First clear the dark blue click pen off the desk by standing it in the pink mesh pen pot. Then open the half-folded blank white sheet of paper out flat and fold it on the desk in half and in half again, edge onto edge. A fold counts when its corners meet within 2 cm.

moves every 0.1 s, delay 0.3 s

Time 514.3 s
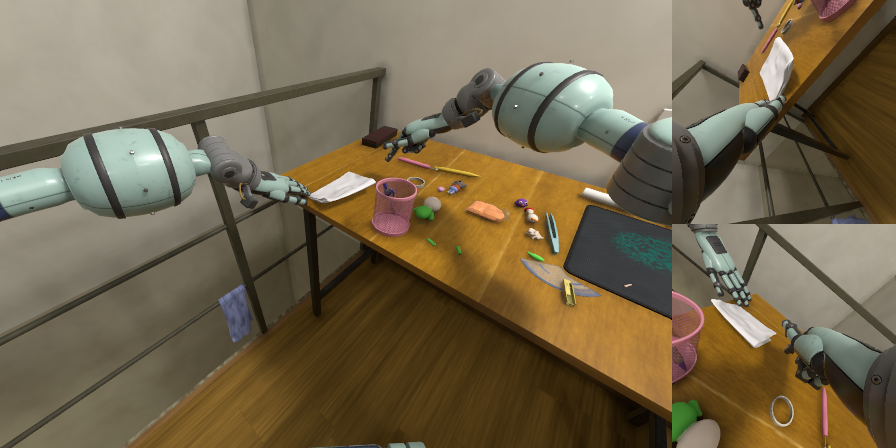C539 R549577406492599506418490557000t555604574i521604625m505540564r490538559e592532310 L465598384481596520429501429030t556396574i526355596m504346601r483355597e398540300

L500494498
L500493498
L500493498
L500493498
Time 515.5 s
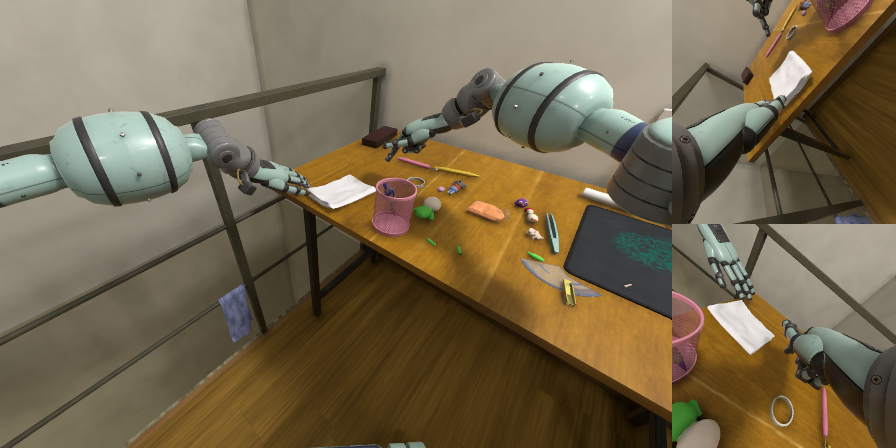C539 R549577406492599506418490557000t555604574i521604625m505540564r490538559e593532310 L466590384481596520429500430030t556396574i526356597m504346601r483355597e398536300

L502496500499500499500
hold
hold
L498502496501500501500
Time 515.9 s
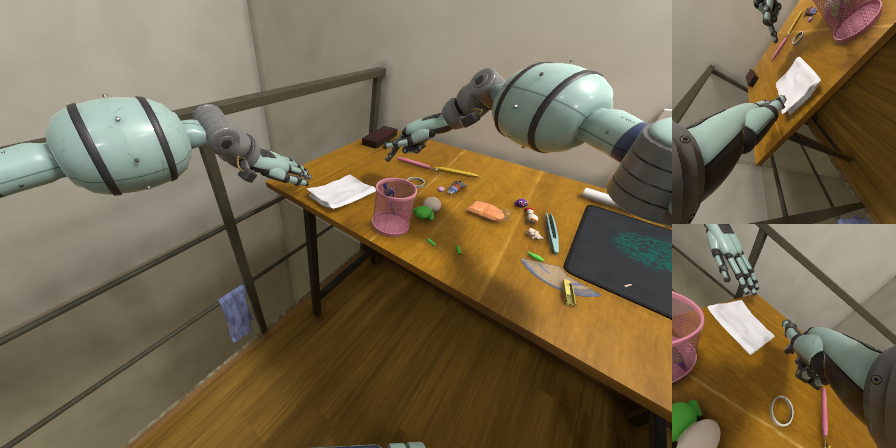C539 R549577406492599506418490557000t555604574i521604625m505540564r490538559e592532310 L467586385482596519430501429030t556396574i526356597m504346601r483355597e399535300

L497504495
L500499499500500500500
L506491505499499498500
L513488511499499495500
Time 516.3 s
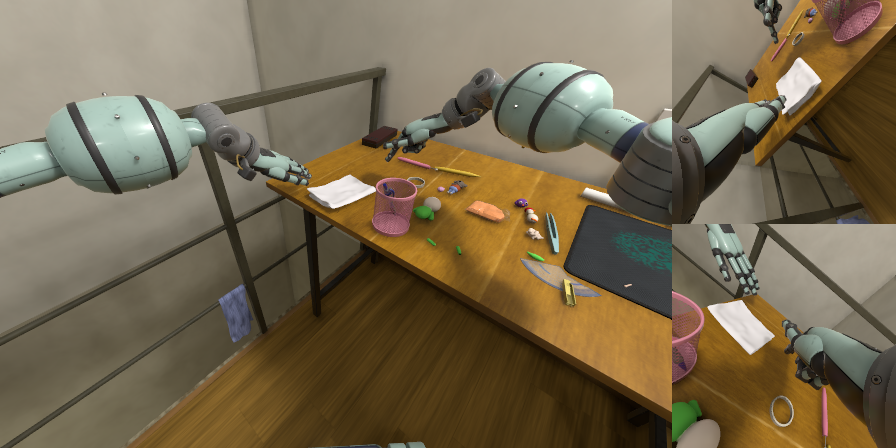C539 R549577406492599506418490557000t555604574i521604625m505540564r490538559e592532310 L466586385481596519429500429030t556396574i526356597m504346601r483355597e399535300

L517489514499499493500
L517491516498498493500
L518491516498498493500
L519490516498499493500
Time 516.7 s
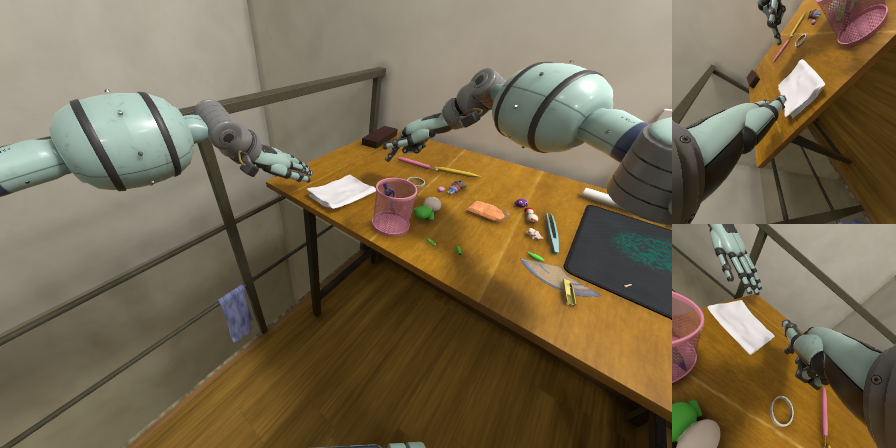C539 R549577406492599506418490557000t555604574i521604625m505540564r490538559e592532310 L470583388486597518430503428030t556396574i526356597m504346602r483355597e403535303

L518490516499499493500
L518490516499498493500
L518491515499498493500
L517491514499498493500
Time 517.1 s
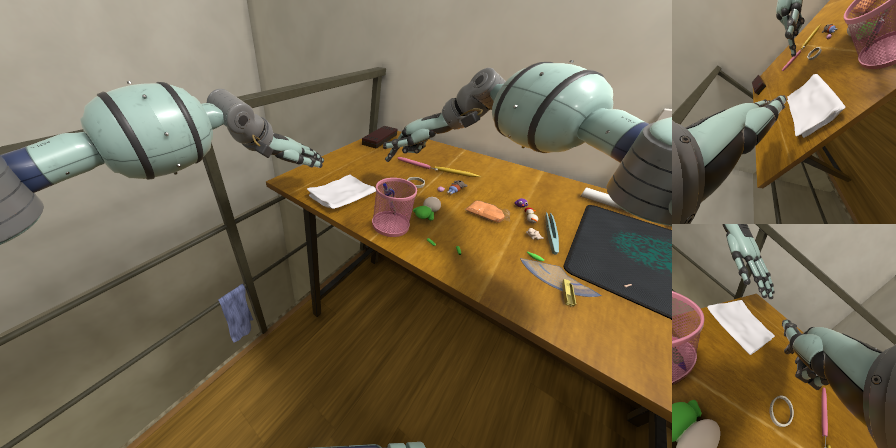C539 R549577406492599506418490557000t555604574i521604625m505540564r490538559e593532310 L478580395495599514432507427030t556396574i526356597m504346602r483355597e412536307

L516491513499499493500
L512493509499499495500
L508495505499499497500
hold
